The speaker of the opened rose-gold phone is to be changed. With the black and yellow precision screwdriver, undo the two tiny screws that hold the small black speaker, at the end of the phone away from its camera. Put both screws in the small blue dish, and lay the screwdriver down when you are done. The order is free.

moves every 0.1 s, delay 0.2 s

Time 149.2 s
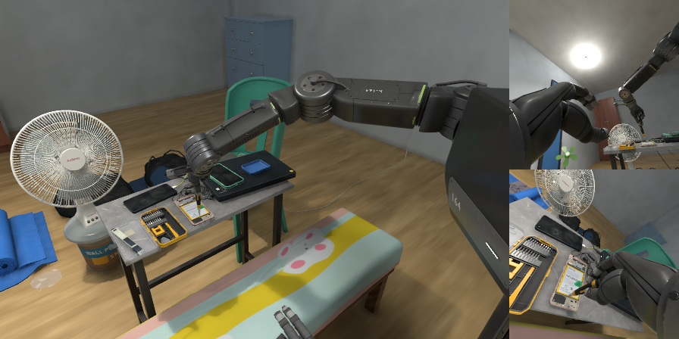C530 R458622434502600506463495593006t512530604i520548605m505549605r492536546l481535542e535552428 L515620332456518588543590502041t512487605i520434606m505434605r492466555l482467550e590611243

hold
hold
hold
hold
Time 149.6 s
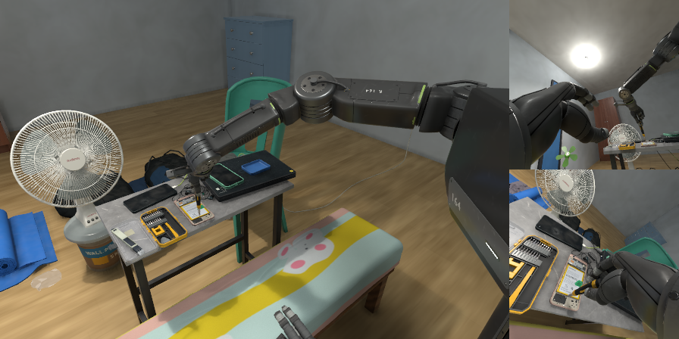C530 R458622434502600506463495593006t512530604i520548605m505549605r492536546l481535542e535552428 L515621332456518588543590502041t512487605i520434606m505434605r492466555l482467550e590611243

R501499501
R501500501
R501501501
hold
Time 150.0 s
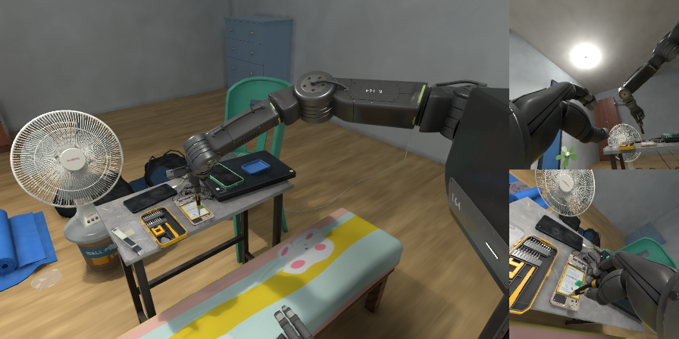C530 R458622434502600506463496593006t512530604i520548605m505549605r492536546l481535542e535552428 L515620332456518588543590502041t512487605i520434606m505434605r492466555l482467550e590611243

R501502500
R501502500
hold
hold
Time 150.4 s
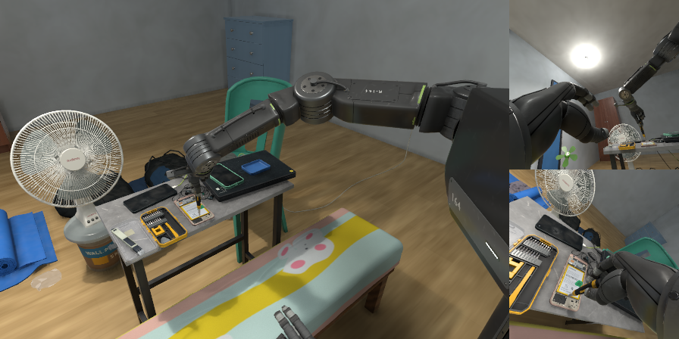C530 R458622434502600506463496593006t512530604i520548605m505549605r492536546l481535542e535553428 L515620332456518588543590502041t512487605i520434606m505434605r492466555l482467550e590611243

hold
hold
hold
R501500500500486500500
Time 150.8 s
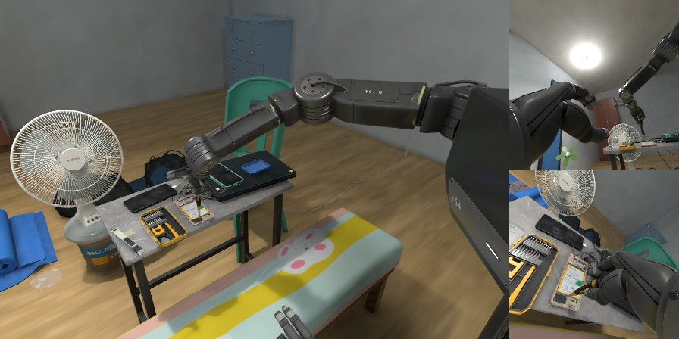C530 R458623434502600506463495593006t512530604i520548605m505549605r492536546l481535542e535553428 L515620332456518588543590502041t512487605i520434606m505434605r492466555l482467550e590611243

R502500500500472500500e512490525
R502501501500461500500t503514495m500492497
R503501501500457500500t503516494i498492497m500491496
R502501500500456500500t503518492i498491496m500491495e523491531
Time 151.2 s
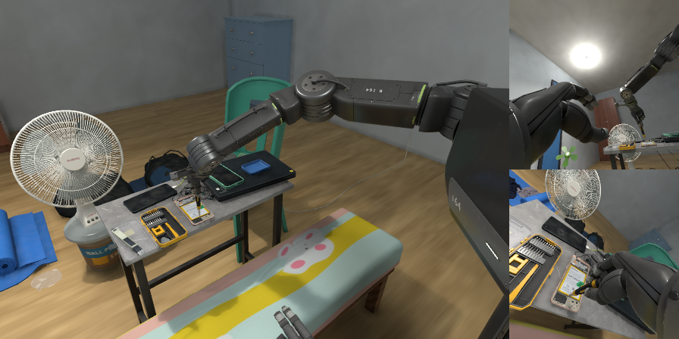C530 R458623434501600506452495587006t512530604i520548605m505549605r492536546l481535542e537552431 L515621332456518588543590502041t512487605i520434606m505434605r492466555l482467550e590611243

R502501500499455500500t502519492i498490496m500491495
R502501500499455500500
R502501501499455500500t500518493e520507524
R502501501499455500500
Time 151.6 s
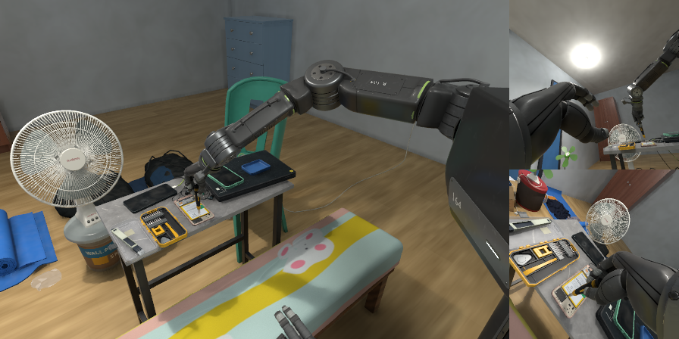C530 R458623434499600506416495554005t514530604i519549605m505549604r492536546l481535542e544548442 L515620332456518588543590502041t512487605i520434606m505434605r492466555l482467550e590611243

R502501501499456500500
R501501502500456501500
R500501502500456502500
R499500502499456502500
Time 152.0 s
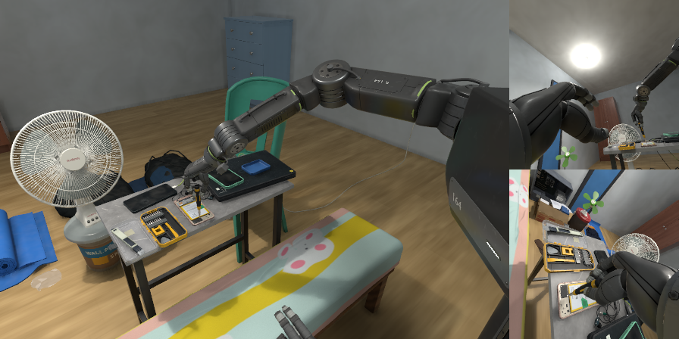C530 R458623434497600504400497505006t514530604i519549605m505548604r492536546l481535542e549550449 L515620332456518588543590502041t512487605i520434606m505434605r492466555l482467550e590611243

R500500502499455501500
R501500501499455501500
R501500500498457501500
R502496498498469501500
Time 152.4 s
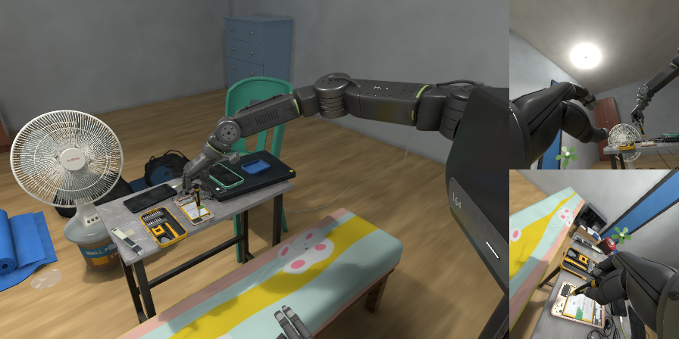C530 R458623435495600503410497456006t514530604i519549605m505548604r492536546l481535542e551559449 L515620332456518588543590502041t512487605i520434606m505434605r492466555l482467550e590611243

R502493498498486501500t499518492m500492496
R502492499500513500500
R501494500501535500500t498512496i499493498m500494498e520479527
R502497498500547500500t499513495i499492497m500493497e519468526
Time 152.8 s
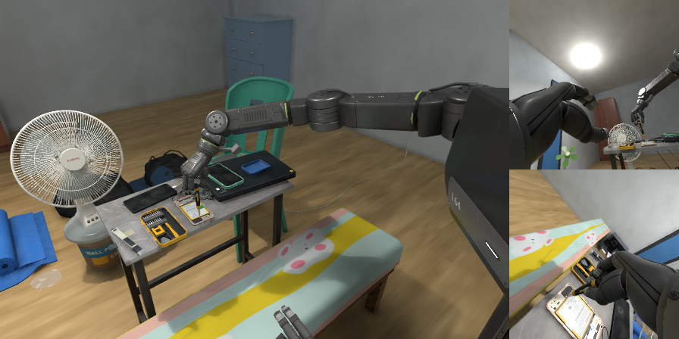C530 R458622434494600499433495426006t514530604i519549605m505549604r492536546l481535542e546565442 L515621332456518588543590502041t512487605i520434606m505434605r492466555l482467550e590611243

R503499497499549501500t500515494i499491497m500492496
R503500497498548501500t501518493m500490495e502465505
R502499497498547501500t502518493i498491497
R501498498499548501500i498491496
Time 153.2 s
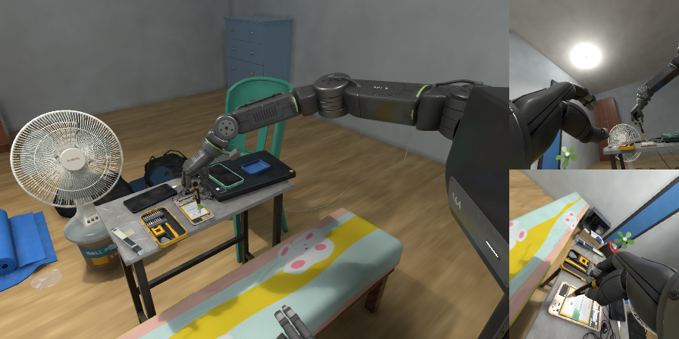C530 R458621435496600504407497462006t511530604i520548605m505550605r492536546l481535542e551556450 L515620332456518588543590502041t512487605i520434606m505434605r492466555l482467550e590610243

R500497499500551502500
R499497499501556502500
R498497500501559502500
R499498500501560501500e471506463
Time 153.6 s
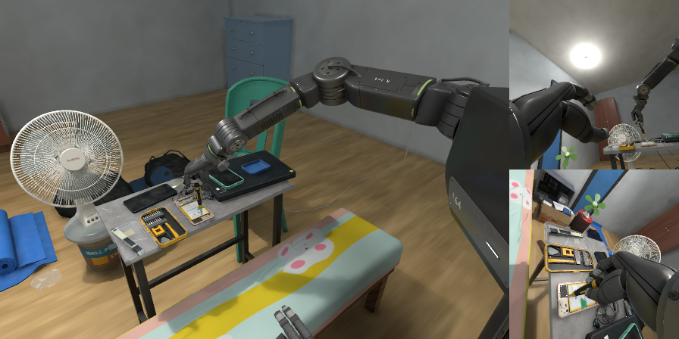C530 R458622434498600504400497509006t511530604i520547605m506550605r492536546l481535542e549548448 L515620332456518588543590502041t512487605i520434606m505434605r492466555l482467550e590611243

R499499499501560501500
R500500499501557500500t503519493i498492497
R501500498501541499500
R502500498501523499500
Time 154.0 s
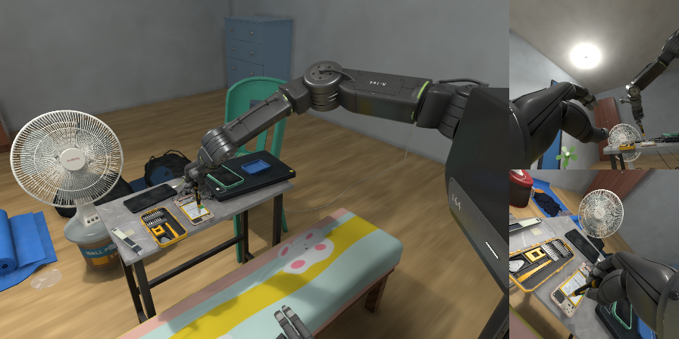C530 R458621435499600505433496574005t511530604i520547605m506550605r492536546l481535542e541549438 L515621332456518588543590502041t512487605i520434606m505434605r492466555l482467550e590611243

R503500498
Rt503512496i498494498m499492497
hold
Rm499492496
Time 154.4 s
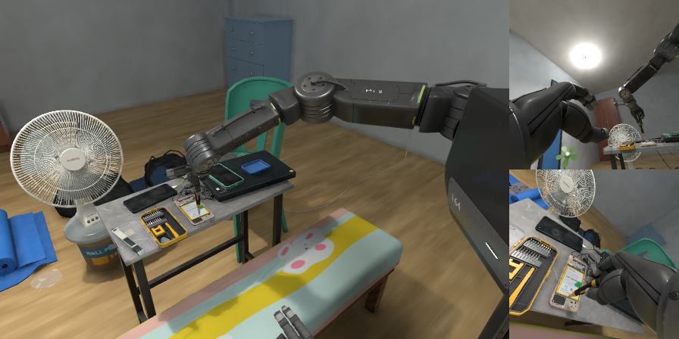C530 R458621434502600506463495593006t511530604i520548605m506550605r492536546l481535542e535553429 L515620332456518588543590502041t512487605i520434606m505434605r492466555l482467550e590611243

hold
hold
hold
hold
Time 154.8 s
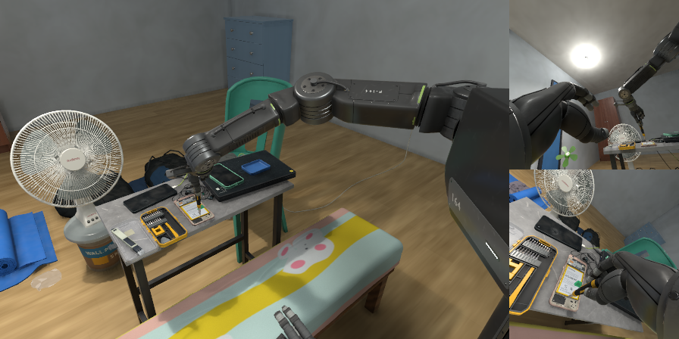C530 R458621434502600506464495593006t513530604i519548605m505549605r492536546l481535542e535553428 L515621332456518588543590502041t512487605i520434606m505434605r492466555l482467550e590611243

R501500500
R500502500
hold
R501502500
R501502500
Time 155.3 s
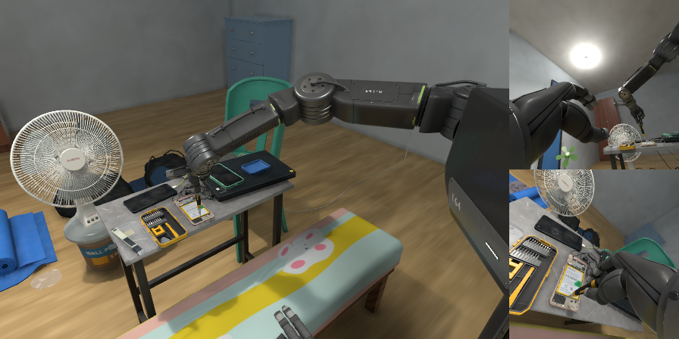C530 R458622434502600506464495593006t513530604i519548605m505549605r492536546l481535542e535553428 L515620332456518588543590502041t512487605i520434606m505434605r492466555l482467550e590611243

R501502500
R501502500
Rt501514494i499493497
Rt502516494i499492497m500492496
